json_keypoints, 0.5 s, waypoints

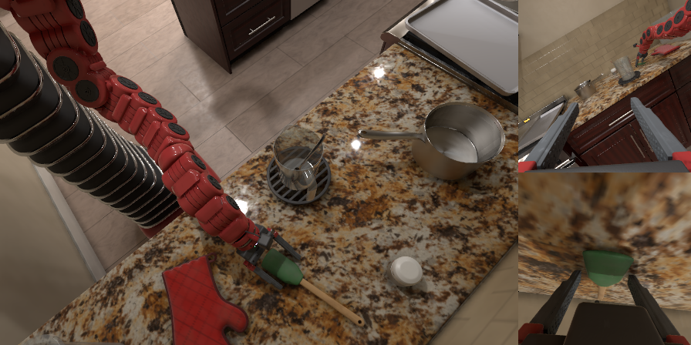R 150 -847 925, 18 -68 -71, 97 25 0, 72. L 590 -87 1125, -20 -98 -7, -89 21 -41, 80. Camera 101 -927 1680, 20 39 -90, 76 -65 -11
{"right": {"points": [128.8, -765.1, 1009.4, 105.2, -858.7, 924.5, 194.8, -835.8, 924.7]}, "left": {"points": [613.8, 30.0, 1133.6, 546.0, -77.1, 1104.4, 634.7, -97.8, 1145.7]}}

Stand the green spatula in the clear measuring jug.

{"right": {"points": [129.8, -765.0, 1008.0, 125.5, -853.6, 923.0, 176.4, -840.6, 923.1]}, "left": {"points": [614.2, 30.6, 1133.5, 546.5, -76.4, 1104.3, 635.2, -97.1, 1145.6]}}
